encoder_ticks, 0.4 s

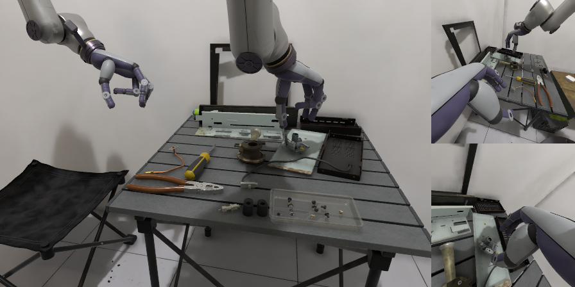R joints 5 85 65 -129 28 129, 747 -171 95, 11 0 -99, 95 -31 10, 59, tips 16 13 137, 26 89 138, 5 89 138, -11 31 88. L joints 24 67 106 -93 -33 52, 500 154 125, -30 -55 -78, -88 48 0, 56, tips 16 -16 137, 26 -88 138, 6 -88 138, -11 -31 88. Camera 145 -487 320, 66 63 -40, 69 -72 -1
2104,3020,2793,580,2371,3514,59,16,13,137,26,89,138,5,89,138,-11,31,88,2319,2815,3252,994,1675,2643,56,16,-16,137,26,-88,138,6,-88,138,-11,-31,88

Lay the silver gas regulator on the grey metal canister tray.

2089,2901,2965,537,2408,3581,60,16,14,137,26,89,138,5,89,138,-11,30,87,2319,2815,3252,994,1675,2643,56,16,-16,137,26,-87,138,5,-88,138,-11,-31,88
